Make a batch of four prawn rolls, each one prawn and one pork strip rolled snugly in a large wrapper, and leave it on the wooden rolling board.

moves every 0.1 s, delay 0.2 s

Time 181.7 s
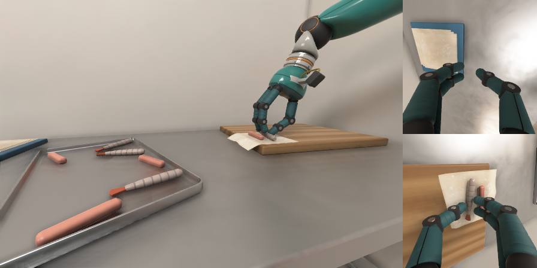C512 R540518343461592492410460481012t500485645i512514646m488514646e611444293 L392506295492597523529524407021t500520645i512482647m488482647e366451213 E482512

R495502500t500498500
R495501500
R495501499t500498501
R495501499t500498501
R495501499
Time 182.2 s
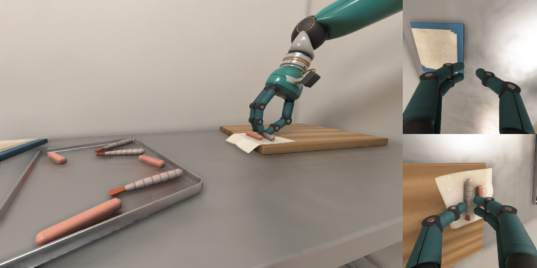C512 R538518343461592492410460481012t500485645i512514646m488514646e609444295 L392506295492597523529524407021t500520645i512482647m488482647e366451213 E482512

R496502499t500498501
R497502499
hold
hold
hold
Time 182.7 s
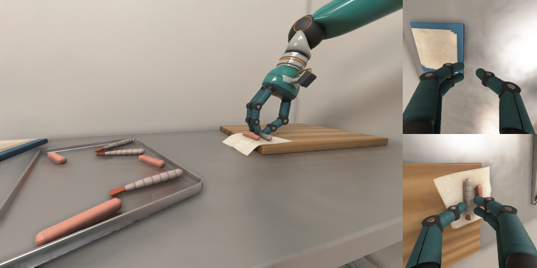C512 R536518342461592492410460481012t500485645i512514646m488514646e609443295 L392506295492597523529524407021t500520645i512482647m488482647e366451213 E482512

R501499500500499497500
R502496501500499493500
R499495501502499490500
R496496499503499489500t500501500e487488506
R494497498503499489500
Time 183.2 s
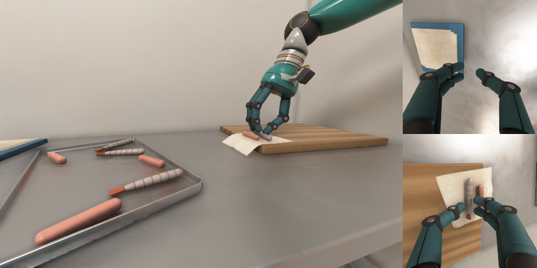C512 R536516342469595493407468479014t500483646i512514646m488514646e606442297 L392506295492597523529524407021t500520645i512482647m488482647e366451213 E482512

R493497499503498489500
R493499498502498489500
R493499498502499489500
R494498498503498489500
R494497498503498490500
